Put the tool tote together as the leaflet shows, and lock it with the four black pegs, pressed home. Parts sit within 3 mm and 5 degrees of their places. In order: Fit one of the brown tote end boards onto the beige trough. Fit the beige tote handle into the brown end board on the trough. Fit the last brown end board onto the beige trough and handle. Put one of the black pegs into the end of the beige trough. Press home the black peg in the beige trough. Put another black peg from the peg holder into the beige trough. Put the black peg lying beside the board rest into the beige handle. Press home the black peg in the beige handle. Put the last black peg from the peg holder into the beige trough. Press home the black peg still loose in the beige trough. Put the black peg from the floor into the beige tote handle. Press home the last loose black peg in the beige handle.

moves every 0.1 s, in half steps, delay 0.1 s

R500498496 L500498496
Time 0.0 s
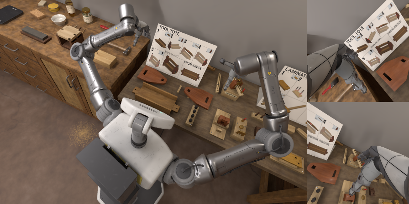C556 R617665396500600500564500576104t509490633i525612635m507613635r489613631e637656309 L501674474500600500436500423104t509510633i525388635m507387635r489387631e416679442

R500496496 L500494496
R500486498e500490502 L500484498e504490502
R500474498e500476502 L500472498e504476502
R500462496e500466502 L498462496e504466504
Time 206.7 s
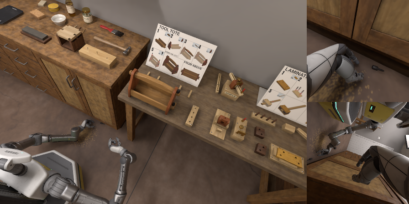C556 R453846378480528594402491482018t515527634i516574635m507547580r489543571e467854256 L381947456571567520527500404020t514475634i516424636m507453580r489457571e270904392

hold
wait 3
L500500502
hold
L500498502
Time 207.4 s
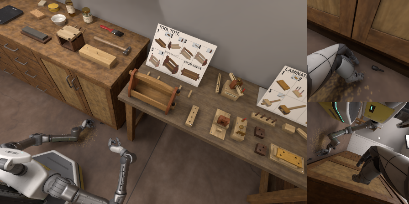C556 R453846378480528594402491482018t515527634i516574635m507547580r489543571e467854256 L381947457571567520528500404020t514475634i516424636m507453580r489457571e271905392

hold
hold
L512498504500498498500
L522500510
L526502512500496500500
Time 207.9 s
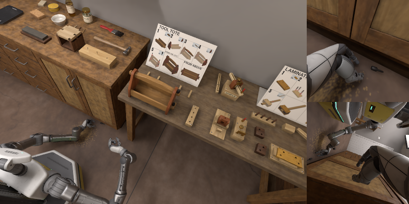C556 R453846378480528594402491482018t515527634i516574635m507547580r489543571e467854256 L383947458571567521528499404020t514475634i516424636m507453580r489457571e272905392

L524504512
L524502514500496500500e532494509
L522502512
L514500506
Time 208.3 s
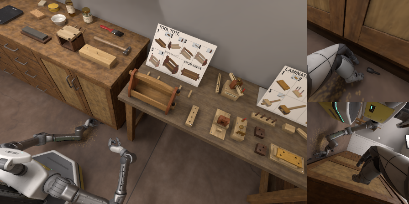C556 R453846378480528594402491482018t515527634i516574635m507547580r489543571e467854256 L388948461571567523531499405020t514475634i516424636m507453580r489457571e279904393

hold
hold
hold
L502500502
L506500502502498500500
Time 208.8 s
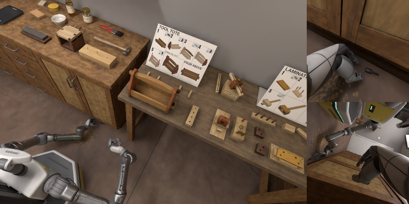C556 R453846378480528594402491482018t515527634i516574635m507547580r489543571e467854256 L389948461571567523531499405020t514475634i516424636m507453580r489457571e281903394

L510500502
L510500502
L510500504
L510498504500498500500
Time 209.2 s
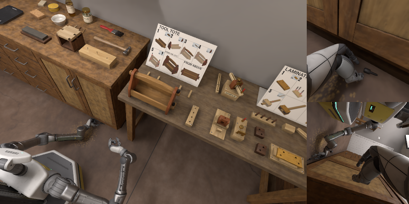C556 R453846378480528594402491482018t515527634i516574635m507547580r489543571e467854256 L391949462570567524532500405020t514475634i516424636m507453580r489457571e284903393

L510498502
L510500500
L512500498
L512498500
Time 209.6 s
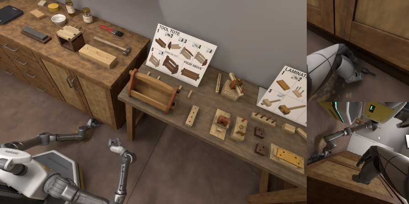C556 R453846378480528594402491482018t515527634i516574635m507547580r489543571e467854256 L394949463570567524533500405020t514475634i516424636m507453580r489457571e287903393

L510498500
L510498498
L512500496
L512500496
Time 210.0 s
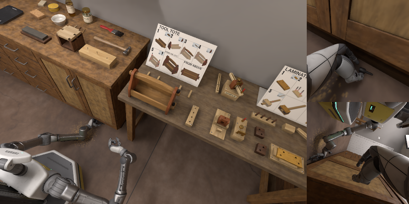C556 R453846378480528594402491482018t515527634i516574635m507547580r489543571e467854256 L396949462570567524533500405020t514475634i516424636m507453580r489457571e289903393

L510500496
L508498498
L510498498
L508500498
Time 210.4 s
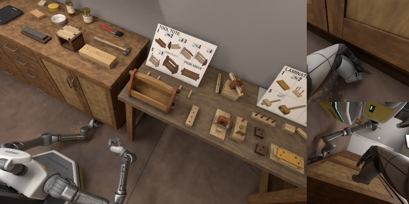C556 R453846378480528594402491482018t515527634i516574635m507547580r489543571e467854256 L398949462570567524533500405019t515474634i516424636m507453580r489457571e292903392

hold
hold
L500500498t500498500i500504499
hold
L500502498t500494499i500507499m500500498r500500498
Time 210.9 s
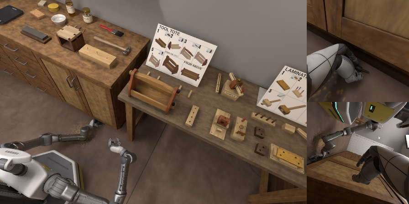C556 R453846378480528594402491482018t515527634i516574635m507547580r489543571e467854256 L399949461570567524532500405017t515473634i517426635m507453580r489457571e293903392

Lt501493499i501507499m500500496r500500497
L500502500t501490498i501509498r500500497
L500502500t501490498i501508498m500500497r500500497
Lt500492498i500506498m500500497r500500497
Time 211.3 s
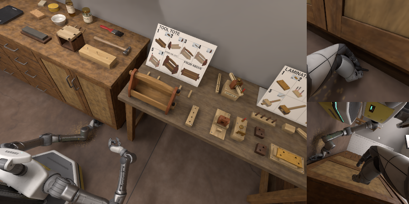C556 R453846378480528594402491482018t515527634i516574635m507547580r489543571e467854256 L399950461570567524532500405007t516467633i517435634m507453576r489457568e293903392

Lt500493499i501505499m500500497r500500497
Lt500493498i501506499m500500497r500499497
Lt500492498m500500497r500499497
Lt500492498i500507498m500500497r500499497
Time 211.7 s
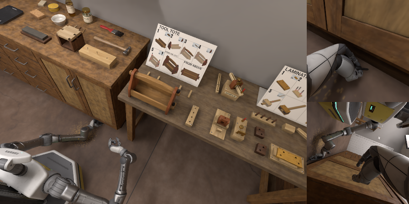C556 R453846378480528594402491482018t515527634i516574635m507547580r489543571e467854256 L399950461570567524532500405005t516466633i518436634m507453572r489456564e293903392

Lt500492498m500500497r500499497
Lt500491498i501507498m500499498
Lt500491498m500499498r500499499
Lt500491498m500499499r500498499
Lt500491498i501508498
Lt500491498
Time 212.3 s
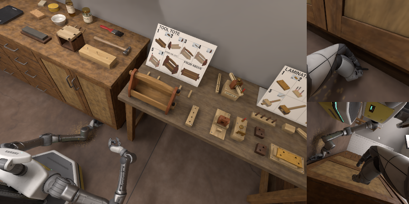C556 R453846378480528594402491482018t515527634i516574635m507547580r489543571e467854256 L399950461570567524532500405005t516465633i517436634m507452568r489454561e293903392

Lt500491498
Lt500491498
L496498496t500491498
L490494488t500491497e488502502
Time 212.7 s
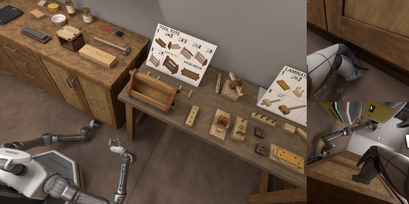C556 R453846378480528594402491482018t515527634i516574635m507547580r489543571e467854256 L399950461570567524532500405005t516465634i517436634m507452568r489453560e293903392

L486494480t500491497
L485494474t500495498i501505498
L477496466t499498499i500502499m500500501r500501501
L471496457t499497499i500503499m500500502r500501502
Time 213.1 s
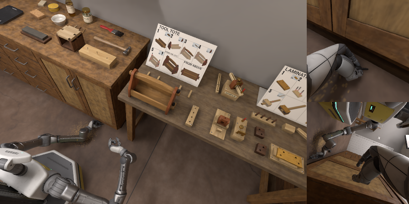C556 R453846378480528594402491482018t515527634i516574635m507547580r489543571e467854256 L397949457570567524533500405005t516465634i517436634m507452568r489453560e289904391

L471498453t499495499i500504499r500501502e460516481
L471496453t499494499i501505499e462514483
L469498455t499493498i501507498m499500499r500500499e462514479
L471498455t499492498i501508498e464514477
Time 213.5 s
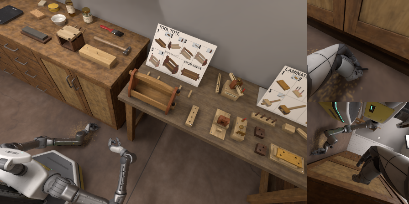C556 R453846378480528594402491482018t515527634i516574635m507547580r489543571e467854256 L390948447570567524533500406006t516465634i517435634m507452570r489454562e280908386

L473498457t499491497i501509497m500499499e468514477
L477498462t499491497m500499499e472512479
L486498478t499490497
Lt499490498r500499499
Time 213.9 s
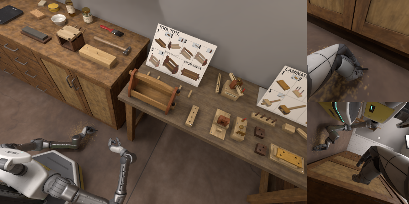C556 R453846378480528594402491482018t515527634i516574635m507547580r489543571e467854256 L384948438570567524533500406006t516465634i517436634m507451568r489454561e272911381

Lt499492498i501507498
Lt499496499i501503499
Lt499497499m500501502r500501502
L500502500t498497499i500502500m500501503r500501503
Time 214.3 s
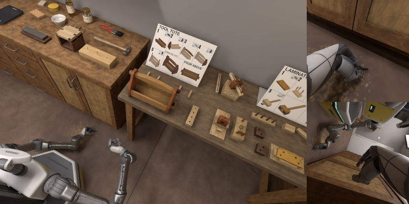C556 R453846378480528594402491482018t515527634i516574635m507547580r489543571e467854256 L383948437570567524533500405006t516465634i517436634m507451568r489453560e272911381

L500504500t499496499m500501503r500501503
L500506500t499496499r500501502
Lt499497499
Lt499500500i500501500m500500499r500500499
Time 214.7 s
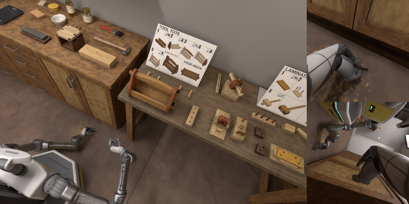C556 R453846378480528594402491482018t515527634i516574635m507547580r489543571e467854256 L383949437570567524533500405005t516465634i517435635m507452571r489454563e272911381

Lt500501500i500500499r500499499
Lt500501500i500499500
L500500500t500501500
L500500500t500501500i500498500
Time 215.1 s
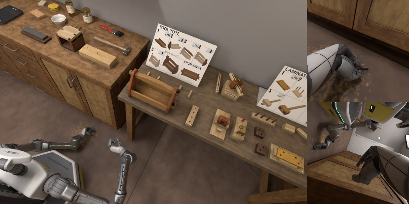C556 R453846378480528594402491482018t515527634i516574635m507547580r489543571e467854256 L383949437570567524533500405007t516466634i517435635m507452570r489454563e272911381

Lt500502500
hold
hold
hold
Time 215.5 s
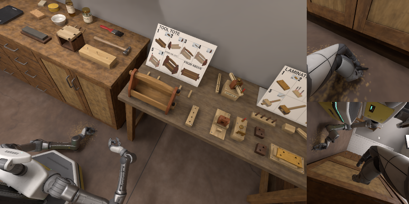C556 R453846378480528594402491482018t515527634i516574635m507547580r489543571e467854256 L383950437570567524533500405008t516467634i517433635m507452570r489454563e272911381

Lt500502500
L498498500498506500500
L496498502496514502500
L494498502496520504500t500502501
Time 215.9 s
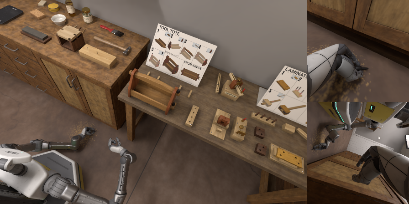C556 R453846378480528594402491482018t515527634i516574635m507547580r489543571e467854256 L383950437570567523531500405009t516468633i517433635m507452570r489454563e271911381

L494498502494522504500
L494498504494522504500e473476537
L494500502496518504500
L496500500498510502500
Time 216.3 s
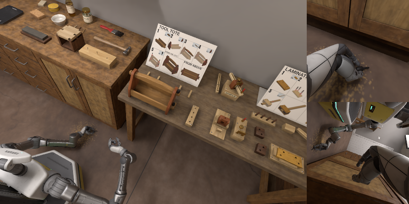C556 R453846378480528594402491482018t515527634i516574635m507547580r489543571e467854256 L382950437571570509516496401010t515469634i517433635m507452570r489454563e266907387

hold
L498500500500502500500t500501500
hold
hold
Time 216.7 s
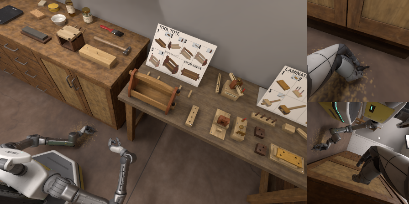C556 R453846378480528594402491482018t515527634i516574635m507547580r489543571e467854256 L382950437571571505511495401010t515468634i517433635m507452570r489454563e264906389

hold
L500500502496498500500
L502500502492496500500
L502500502492496500500
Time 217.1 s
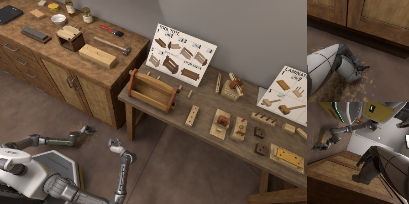C556 R453846378480528594402491482018t515527634i516574635m507547580r489543571e467854256 L382950437571571504512494401010t515469634i517433635m507452570r489454563e264906390

L502502500494496498500t500499500
hold
hold
Lt500499500i498497501m500500510r500503509
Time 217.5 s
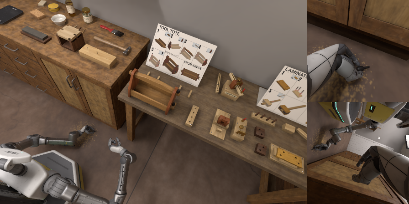C556 R453846378480528594402491482018t515527634i516574635m507547580r489543571e467854256 L382950437571570503514490402009t515468634i518434634m507453570r489454563e265906390

Lt501496500i499500501
hold
Lt501496500i500501501
Lt500498500
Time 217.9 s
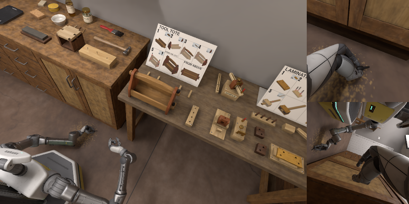C556 R453846378480528594402491482018t515527634i516574635m507547580r489543571e467854256 L382950437571570503514490402006t516466634i517434635m507453580r489457571e265906390

Lt500494498i500504498m500500498r500499498
Lt501490497i501508497m500500496r500500497
Lt501490497r500500497
Lt500491497i501509497m500500497r500500497
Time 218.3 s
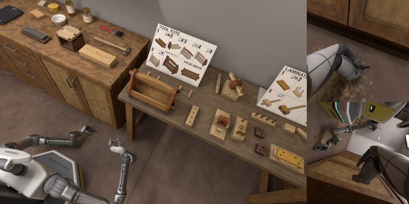C556 R453846378480528594402491482018t515527634i516574635m507547580r489543571e467854256 L382950437571570503515490402005t516464634i517435635m507452577r489457569e265906390

Lt500491498m500500497r500500497
Lt500491498m500500497r500500497
Lt500491498m500500497r500500497
Lt500491497m500500497r500499497
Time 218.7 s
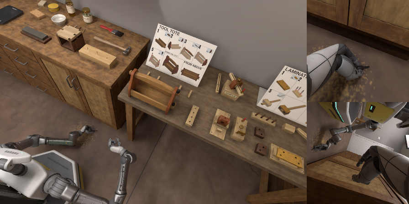C556 R453846378480528594402491482018t515527634i516574635m507547580r489543571e467854256 L382950437571570503515490402004t516464634i517435634m507452573r489457565e265906390

Lt500491497m500500497r500499497
Lt500491497m500500497
L502500498t500492498m500500497r500499498
L502496498t500492498m500499498
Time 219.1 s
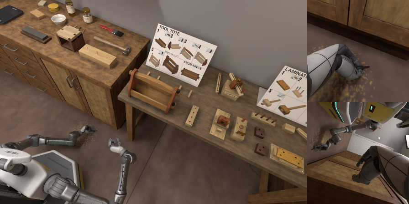C556 R453846378480528594402491482018t515527634i516574635m507547580r489543571e467854256 L382950437571570503514490402004t516464634i517435634m507452569r489455562e265906390

L502490498t500492498r500499499
L502484500t500493498i501508498r500498499
L500482500t500496499i501504499r500499500
L500480500t499498499i500503499m500501502r500500501
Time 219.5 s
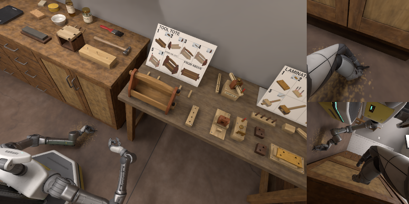C556 R453846378480528594402491482018t515527634i516574635m507547580r489543571e467854256 L382948437571570503514490402005t516464634i517435635m507451568r489453560e265906390

L500476500t499498499m500501503r500501502e498492514
L500474500t500497499r500501503
L500470500t500496499m500500502
L500470500
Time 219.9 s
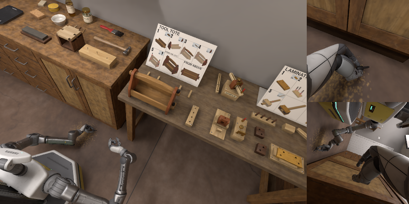C556 R453846378480528594402491482018t515527634i516574635m507547580r489543571e467854256 L382943437571570503514490402006t516465634i517435634m507452570r489455563e264904392

L500480500
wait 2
Lt499496499
Lt499496499m499500501
Lt499497499
Lt499497499
Lt499497499
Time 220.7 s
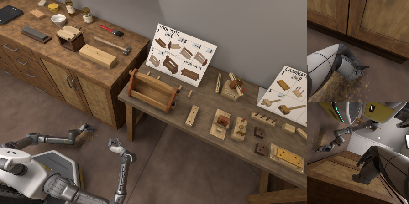C556 R453846378480528594402491482018t515527634i516574635m507547580r489543571e467854256 L382940437571570503514490402006t516465634i517434634m507453572r489455564e264904393

Lt499496499
Lt499496499
Lt499496499
Lt499497499
L498494498502502500500t499497499
L496488498506506502500t499497499
L490478498510512504500t499496500
L482468498516516504500t499496500e468478521
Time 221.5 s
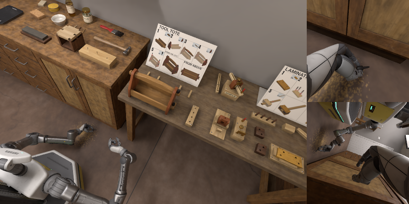C556 R453846378480528594402491482018t515527634i516574635m507547580r489543571e467854256 L382939437571571503512492401006t516465634i517434634m507453572r489455564e263903394

L478460496520520504500t499496499e460472525
L476456496522524504500t499496498i501504499e455468527
L476454494524526504500t499496498e453466527
L476452494526528504500t499495499i501506499m500500499
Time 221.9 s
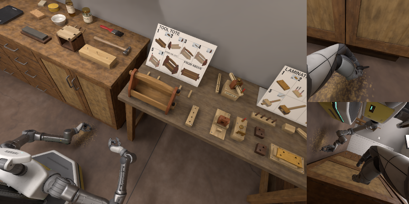C556 R453846378480528594402491482018t515527634i516574635m507547580r489543571e467854256 L377931436568573503498506400005t516465634i517434634m507453572r489455564e255897399

L474454496524528506500t499494499i501507499r500500499
L474454496524526506500t499493498i501508498m500499498r500499498
L474452494524526504500t499491497i501508497m500499498r500499497
L474452494524526504500t499490497i501509497m500499498e457450527
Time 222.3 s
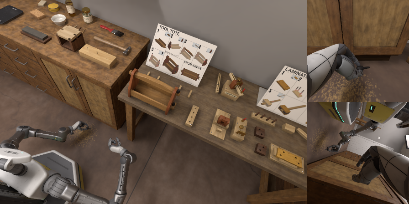C556 R453846378480528594402491482018t515527634i516574635m507547580r489543571e467854256 L371921434565576504477525406005t516465634i518435635m507452571r489454563e245889404

L474454496524526506500t499490497m500500498
L476454496524526506500t499490497
L476452494524528504500t499490497
L474452496524528504500t499490497i501509497
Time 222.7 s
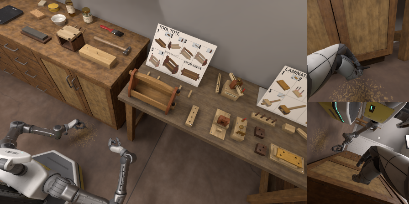C556 R453846378480528594402491482018t515527634i516574635m507547580r489543571e467854256 L366911433562578506458540418005t516464634i517436635m507452568r489454561e236878410

L476452498524526504500t499490497
L476454498522526504500t499490497
L478454500524526506500t499490497e470440515
L480454504524526506500t499490497e474438515
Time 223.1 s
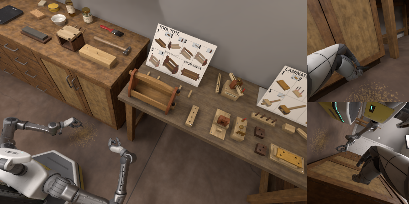C556 R453846378480528594402491482018t515527634i516574635m507547580r489543571e467854256 L361902432560579508443550435005t516464634i517436635m507452568r489454561e228867413

L480454506524526506500t499490497e476442512
L482456508524526504500t499490498e478444510
L484456510524526504500t499490498e482448508
L484456512524526506500t499490497e486452506
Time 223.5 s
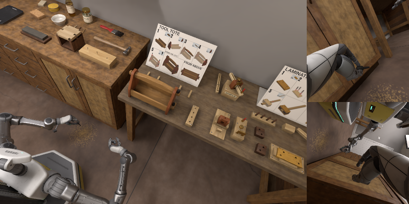C556 R453846378480528594402491482018t515527634i516574635m507547580r489543571e467854256 L356892433558580512430557458005t516464634i517436635m507452568r489454561e222853416

L486456514524526506500t499492498i501508498
L488456514524526506500t499491497i502509497
L488458514522526506500t499491497i502510497
L486456514522526506500t499489497i502511497
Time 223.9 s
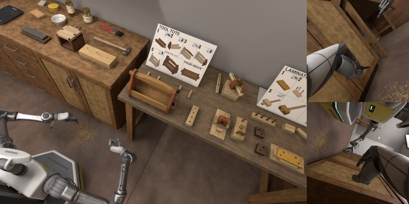C556 R453846378480528594402491482018t515527634i516574635m507547580r489543571e467854256 L353882436557581517420559487005t516464634i517435635m507452568r489454561e219843417

L486456514524528504500t499489497
L486456516524526504500t499489497
L486458514524526506500t499489497
L486458514524526506500t499489497
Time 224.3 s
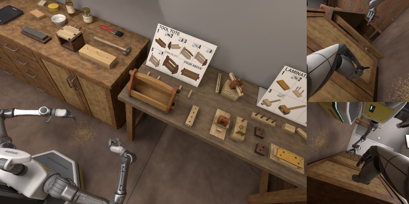C556 R453846378480528594402491482018t515527634i516574635m507547580r489543571e467854256 L350872439557580520418555514004t516464634i518436635m507452568r489454561e217836417

L486458514524526506500t499489497
L488456514524526506500t499489497i501510496
L488456514524526506500t499489497
L486456514524526506500t499489497
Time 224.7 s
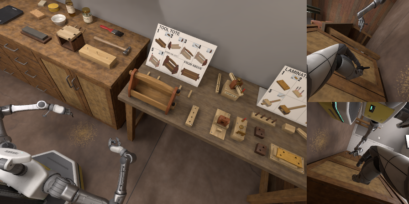C556 R453846378480528594402491482018t515527634i516574635m507547580r489543571e467854256 L347863442557578523421546540004t516464634i518436635m507452568r489454561e217830418

L486456514524526506500t499489497
L486456514524526506500t499489497
L486458514524524506500t499489497
L486458514524524506500t500489497i501510497
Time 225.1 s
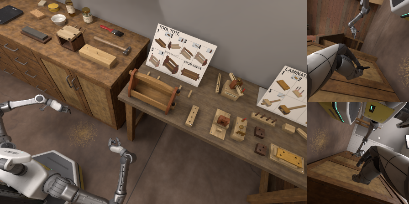C556 R453846378480528594402491482018t515527634i516574635m507547580r489543571e467854256 L344854446559576526429533563004t516464634i518436635m507452568r489454561e219824419

L486458514524526506500t500489497
L486458514524526506500t499489497
L486458514524526506500t499489497
L486456514524526506500t499490497
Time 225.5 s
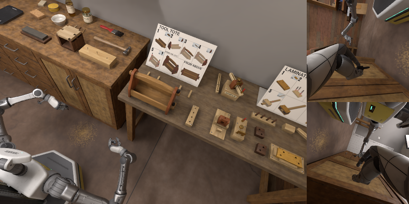C556 R453846378480528594402491482018t515527634i516574635m507547580r489543571e467854256 L340845449561574529442516580004t516464634i517436635m507452568r489454561e221819421

L488462512522522506500t499490497
L492470508518518506500t499490497
L494480506512512504500t499491497i501509497
Lt499495498i501505498
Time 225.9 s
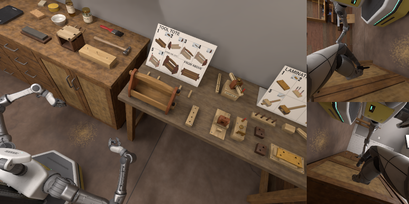C556 R453846378480528594402491482018t515527634i516574635m507547580r489543571e467854256 L338837451563572530457500590004t516464634i517436635m507452568r489454561e225815423

Lt499496499i501504499m500500502r500501501
Lt499495499i500504499m500500503r500501502
Lt499495499r500501502
L500496498t499495499m500500502r500500502
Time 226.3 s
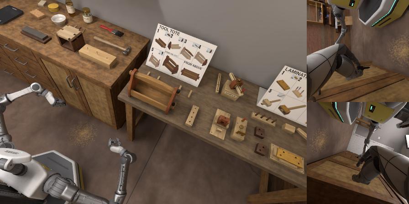C556 R453846378480528594402491482018t515527634i516574635m507547580r489543571e467854256 L337836452563571530459497591005t516465634i518435635m507452569r489454562e225814423

R498492500e500496502 L500492498t499496499e502498502
R498486498e500488502 L498486500t499496499r500500501e500492500
R500478498e500480500 L498480500t499496499m500500501e500484500
R500474500e500474502 L500474498t499495499e500476500
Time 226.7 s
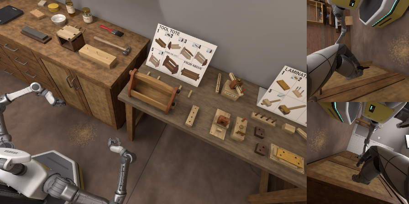C556 R453845378480528594402491482018t515527634i516574635m507547580r489543571e467852256 L337834452563571530459498591005t516465634i517435635m507452571r489455564e225813423

R500466500e500468502 L500466498t499495499e502470500
R500462498e500464502 L498462500t499495499e500464500
R498456498e500460502 L498456500t499496499e502460500
R498450500e502456502 L500450500t499496499e502458502
